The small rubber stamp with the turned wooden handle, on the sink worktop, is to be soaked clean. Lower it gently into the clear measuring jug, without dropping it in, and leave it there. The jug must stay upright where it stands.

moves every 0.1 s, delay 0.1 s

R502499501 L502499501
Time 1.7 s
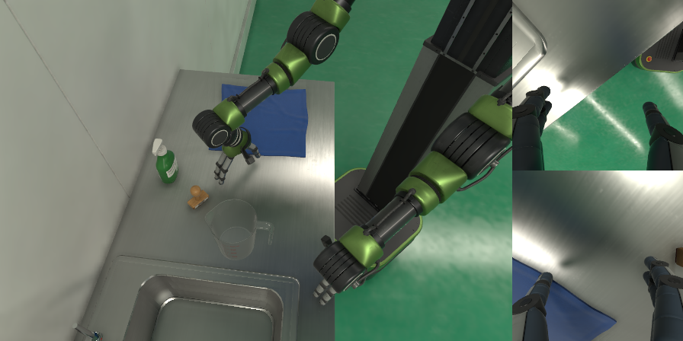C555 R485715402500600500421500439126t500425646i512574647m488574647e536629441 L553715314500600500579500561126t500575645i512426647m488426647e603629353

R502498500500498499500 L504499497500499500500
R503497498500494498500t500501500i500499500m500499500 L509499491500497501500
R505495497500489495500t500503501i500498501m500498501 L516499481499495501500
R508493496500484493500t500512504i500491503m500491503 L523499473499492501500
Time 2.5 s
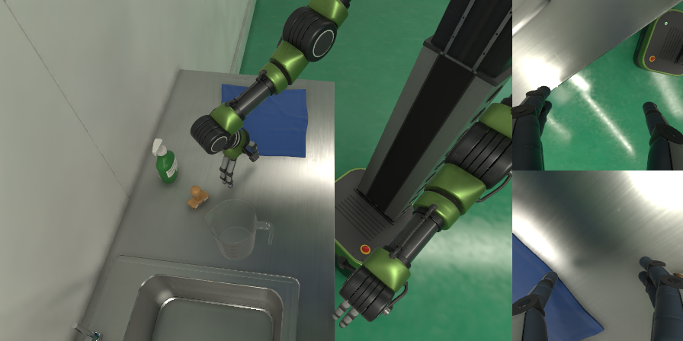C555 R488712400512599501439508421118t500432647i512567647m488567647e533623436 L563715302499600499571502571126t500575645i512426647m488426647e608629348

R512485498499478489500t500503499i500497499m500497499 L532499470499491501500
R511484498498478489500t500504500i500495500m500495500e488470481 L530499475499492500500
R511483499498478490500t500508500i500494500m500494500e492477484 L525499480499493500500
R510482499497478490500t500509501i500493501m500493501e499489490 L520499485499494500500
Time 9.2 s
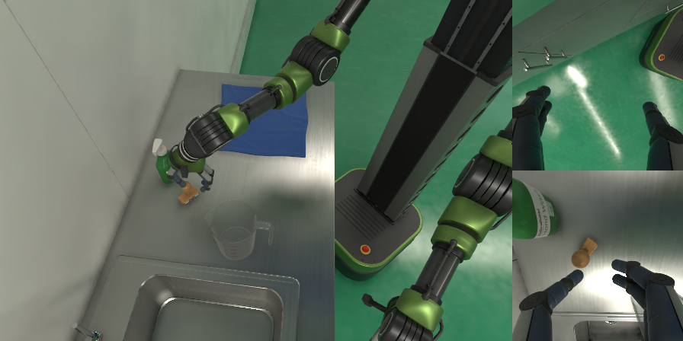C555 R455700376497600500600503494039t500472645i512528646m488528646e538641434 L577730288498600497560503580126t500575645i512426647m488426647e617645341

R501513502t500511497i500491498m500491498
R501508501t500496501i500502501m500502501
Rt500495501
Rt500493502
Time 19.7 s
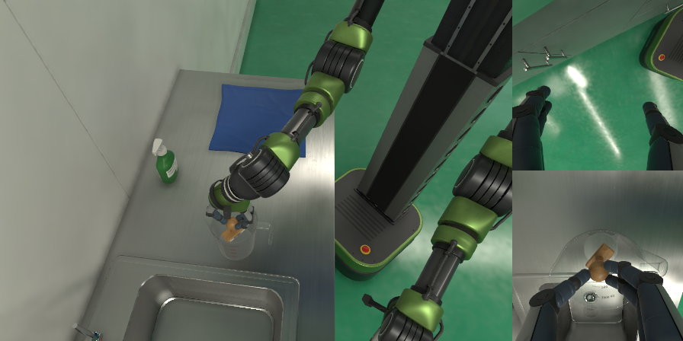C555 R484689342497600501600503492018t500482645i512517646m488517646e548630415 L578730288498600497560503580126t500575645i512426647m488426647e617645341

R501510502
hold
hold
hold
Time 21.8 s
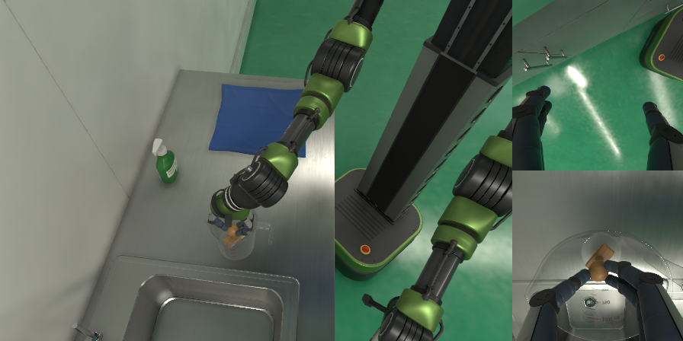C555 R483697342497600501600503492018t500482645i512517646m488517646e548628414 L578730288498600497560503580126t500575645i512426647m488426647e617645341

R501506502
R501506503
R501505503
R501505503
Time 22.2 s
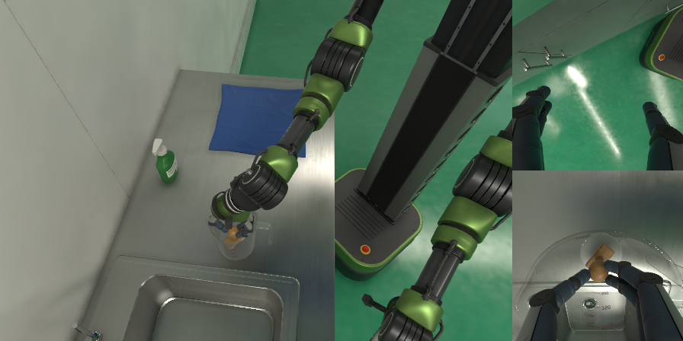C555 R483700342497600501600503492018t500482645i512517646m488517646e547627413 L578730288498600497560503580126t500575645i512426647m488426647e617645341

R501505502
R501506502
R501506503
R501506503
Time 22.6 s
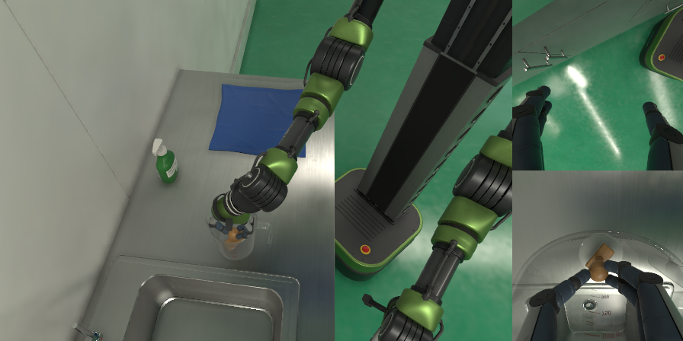C555 R483703342497600501600503492018t500482645i512517646m488517646e547626413 L578730288498600497560503580126t500575645i512426647m488426647e617645341

R501505503
R501503503
R501498503
hold
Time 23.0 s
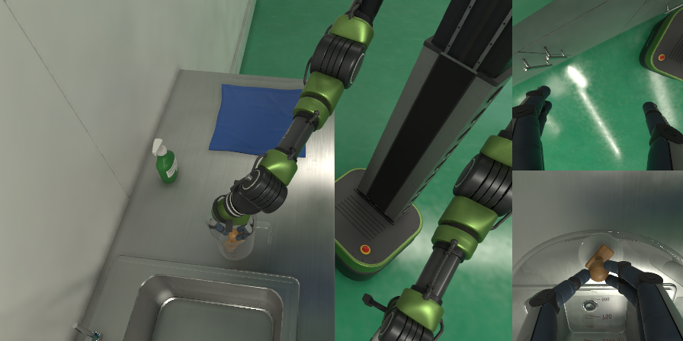C555 R483704342496600500600504492018t500482645i512517646m488517646e546624411 L578730288498600497560503580126t500575645i512426647m488426647e617645341

hold
hold
hold
hold
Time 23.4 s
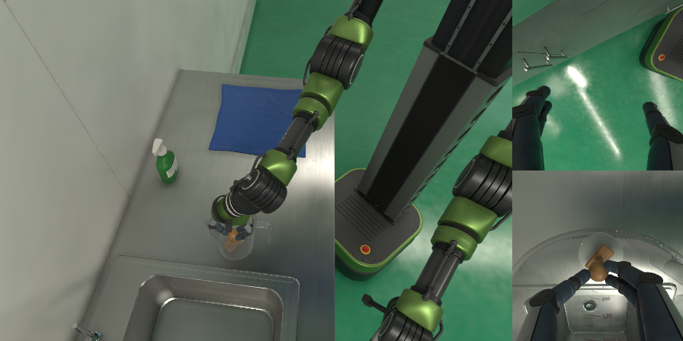C555 R483703342496600501600504492018t500482645i512517646m488517646e546624412 L577730288498600497560503580126t500575645i512426647m488426647e617645341

Rt500506498i500495498m500495498
Rt500501500i500499500m500499500
Rt500499500i500501500m500501500
Rt500497500i500503500m500503500
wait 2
Rm500502500
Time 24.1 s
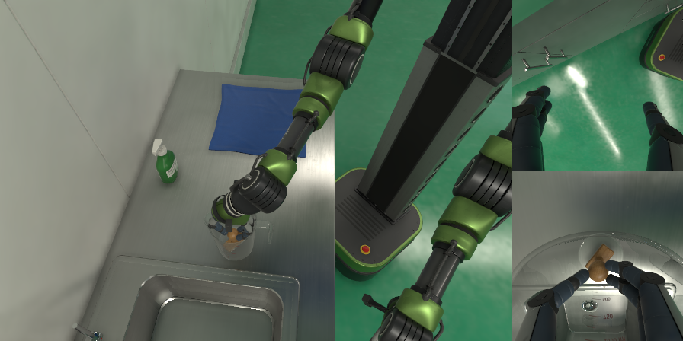C555 R483703342497600501600503492022t500480646i512519647m488518647e546624412 L578730288498600497560503580126t500575645i512426647m488426647e617645341

Rt500499500m500502500
Ri500501500
hold
Rt500498500m500503500
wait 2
Ri500502500m500504500
hold
R502498504t500497500
R503498504m500505501
hold
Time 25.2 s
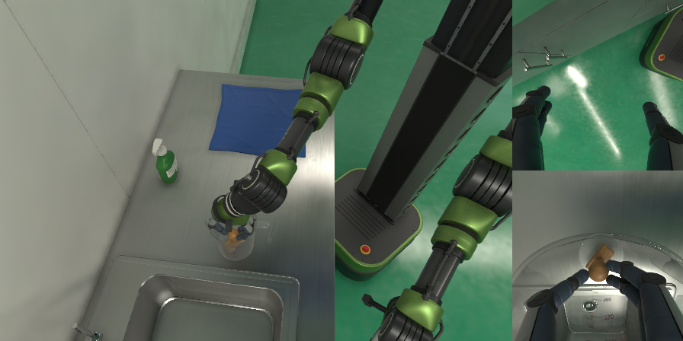C555 R483703342496600501600504492023t500479645i512520646m488519646e547625412 L578730288498600497560503580126t500575645i512426647m488426647e617645341

hold
Rt500496500
Rm500505500
hold
Ri500501500m500504500
Rt500496501
R501497503
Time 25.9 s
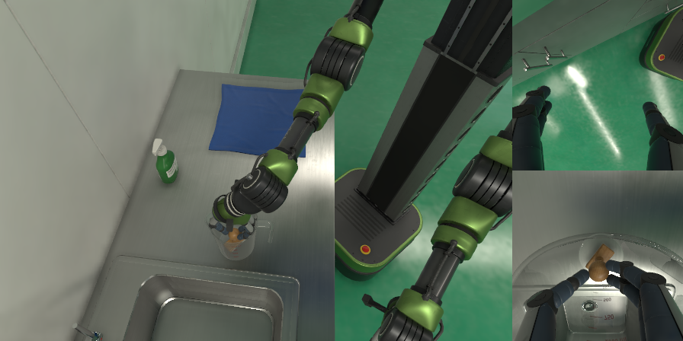C555 R484703342497600501600504492023t500480645i512520646m488519646e547626412 L578730288498600497560503580126t500575645i512426647m488426647e617645341

R501496503
R501494503
R501493503m500505501
R501492503
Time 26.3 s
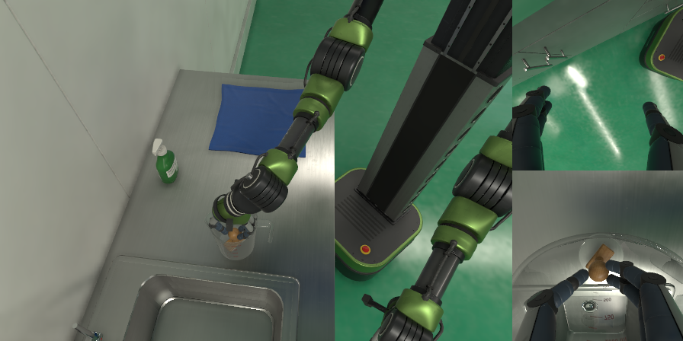C555 R484703342497600501600503492024t500479646i512520646m488519646e547626413 L577730288498600497560503580126t500575645i512426647m488426647e617645341

R501492503
R501492503
Rt500498500i500501500m500504500
Ri500500501
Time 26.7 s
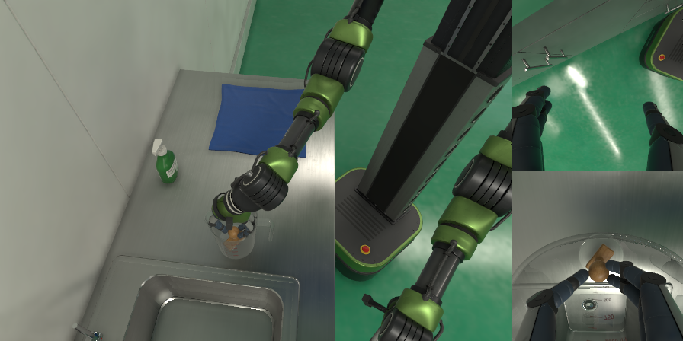C555 R484701342497600501600503492024t500479646i512520646m488520647e548628414 L578730288498600497560503580126t500575645i512426647m488426647e617645341

Rm500503500
hold
Ri500499499
Rm500502500
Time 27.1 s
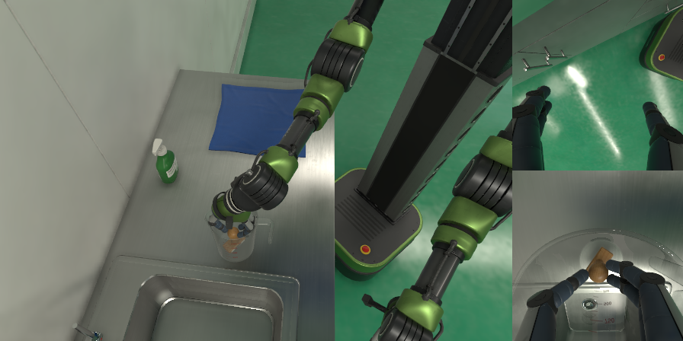C555 R484701342497600501600503492024t500479645i512520647m488520646e548628414 L578730288498600497560503580126t500575645i512426647m488426647e617645341

Rt500501500m500499500
hold
Rt500506498i500497499m500496499
Rt500506498m500495499
Rt500500501i500502501m500499500
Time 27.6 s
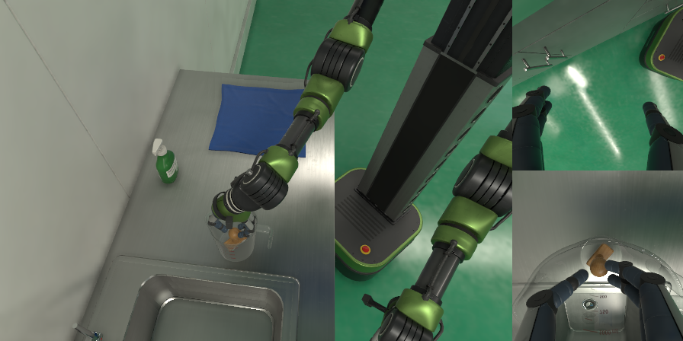C555 R484700342497600501600503492025t500478646i512519646m488521647e548628414 L578730288498600497560503580126t500575645i512426647m488426647e617645341

Rt500497501i500503501
R501496502t500497501
R501499503
R501499503
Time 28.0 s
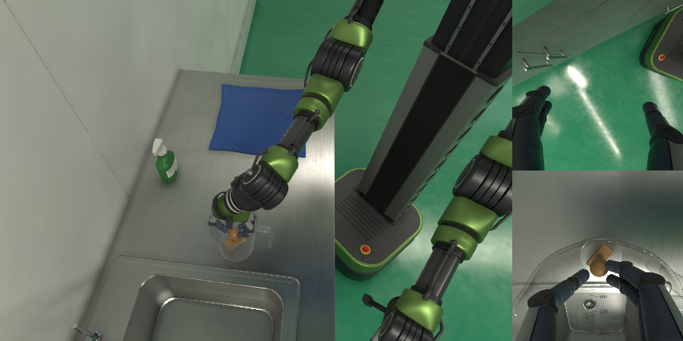C555 R484700342497600501600503492023t500479645i512519646m488519646e548628414 L578730288498600497560503580126t500575645i512426647m488426647e617645341

R501500503
hold
hold
R501495502
R501491501
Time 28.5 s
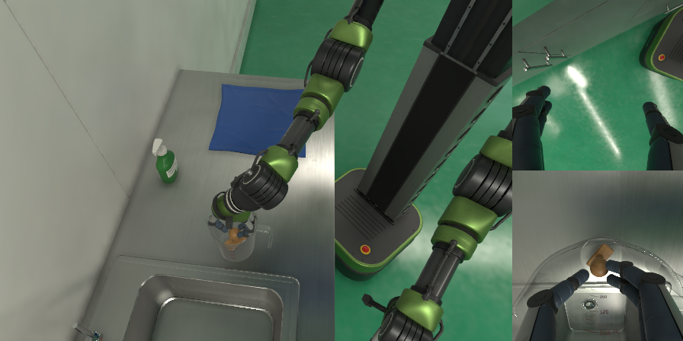C555 R484700342497600501600503492023t500479645i512519646m488520646e548628414 L578730288498600497560503580126t500575645i512426647m488426647e617645341

R501485501
R501479502
R501472503
R501466503
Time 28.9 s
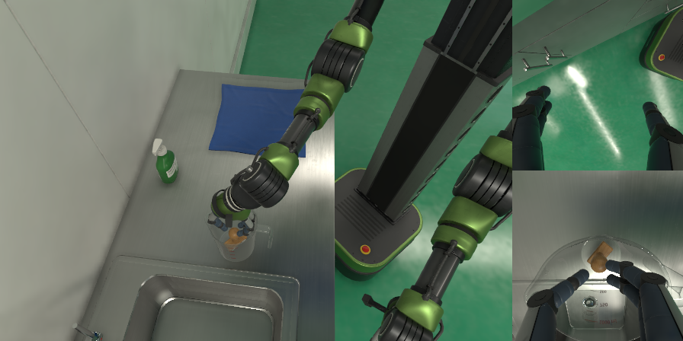C555 R484698342497600501600503492023t500479645i512520646m488520646e548629414 L578730288498600497560503580126t500575645i512426647m488426647e617645341

R501461502
R501457502t500496500i500505500m500505500
R501456502t500487500i500513500m500513500
R501458502t500480500i500520500m500521500
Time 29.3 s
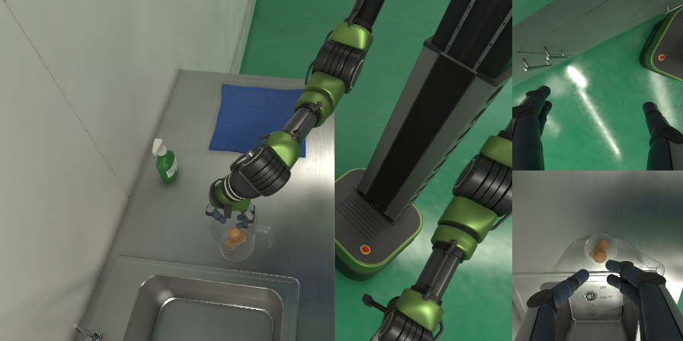C555 R484685342496600500600504492025t500478645i512520647m488520646e549631415 L578730288498600497560503580126t500575645i512426647m488426647e617645341

R500461502t500481500i500519500m500519500
R500465502
R500469502
R501473502
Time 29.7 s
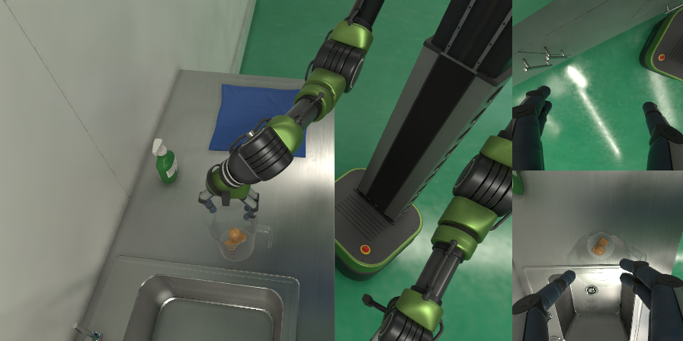C555 R484673342496600500600504492063t500459646i512539647m488539647e548629414 L578730288498600497560503580126t500575645i512426647m488426647e617645341

R501477502
R501480502
R500487502
hold
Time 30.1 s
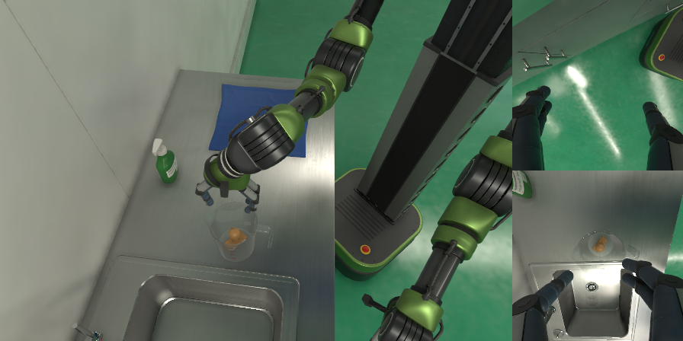C555 R484664342497600500600504492070t500456646i512543647m488543647e548627413 L578730288498600497560503580126t500575645i512426647m488426647e617645341

hold
hold
hold
R501499502
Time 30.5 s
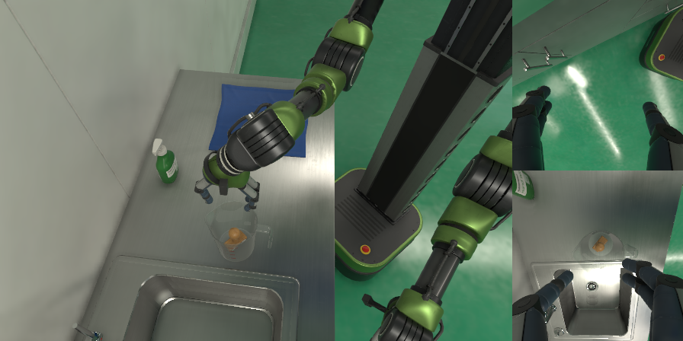C555 R484662342497600501600503492070t500456646i512543647m488543647e547627413 L578730288498600497560503580126t500575645i512426647m488426647e617645341

hold
hold
hold
hold
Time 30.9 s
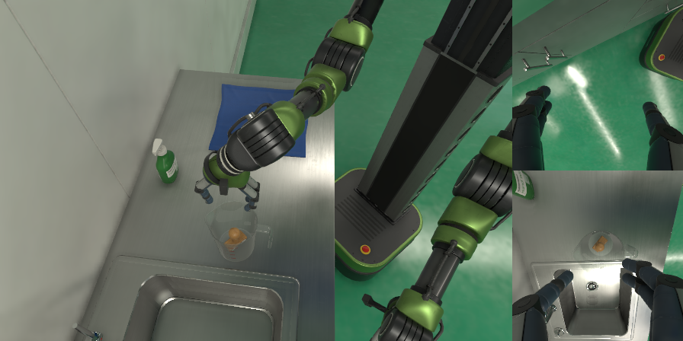C555 R484662342497600501600503492070t500456646i512543647m488543647e547627413 L578730288498600497560503580126t500575645i512426647m488426647e617645341

hold
hold
hold
hold
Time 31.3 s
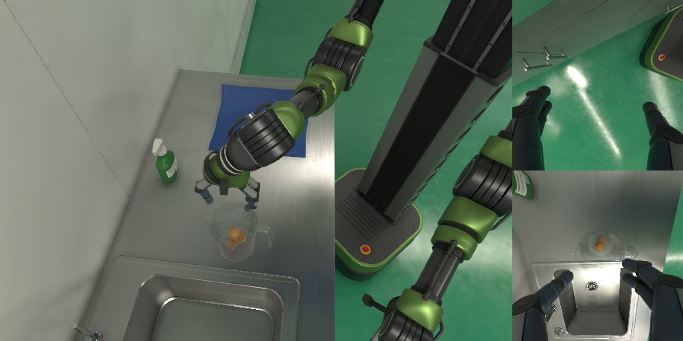C555 R484662342497600501600503492070t500456646i512543647m488543647e547627413 L578730288498600497560503580126t500575645i512426647m488426647e617645341

done
